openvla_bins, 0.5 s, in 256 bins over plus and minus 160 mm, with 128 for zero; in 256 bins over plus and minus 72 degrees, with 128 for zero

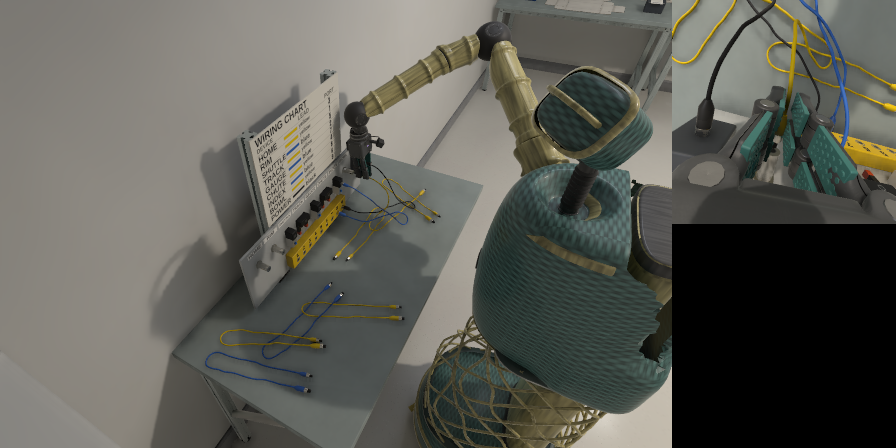R 101 -189 1500, 14 75 65, -49 62 -61, 10. Base. Camera 1109, -5 -71 -70

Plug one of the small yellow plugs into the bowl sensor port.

121 127 133 128 128 128 0 128 128 128
